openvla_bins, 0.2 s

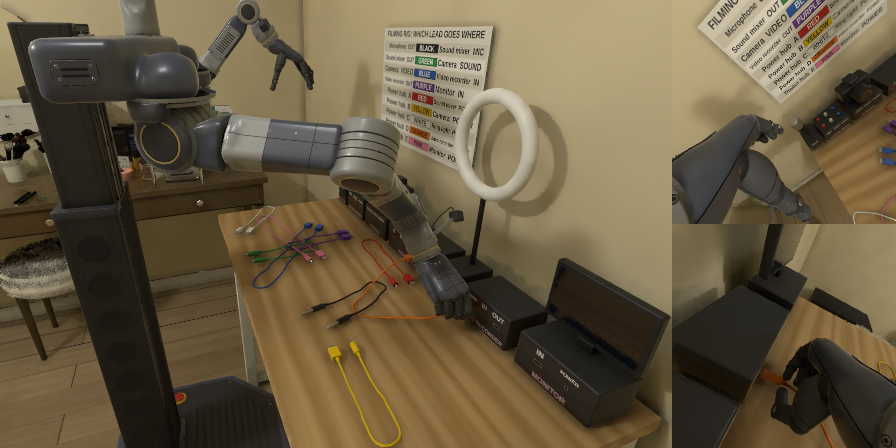R 252 190 868, 23 84 49, 38 39 -84, 3, tips 18 33 107, 18 59 108, 7 44 74, -10 40 66, -21 39 59. L -137 -428 1271, -1 91 42, -96 12 -27, 96, tips 15 12 123, 21 -106 124, 4 -106 125, -13 -107 122, -28 -104 102. Base. Camera 567, 0 -91 -43

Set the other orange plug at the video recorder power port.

128 128 128 128 128 128 0 128 130 128 129 126 128 128 128 128 128 128 128 128 128 128 128 128 128 128 128 128 255 128 128 128 128 128 128 128 128 128 128 128 128 128 128 128 128 128 128
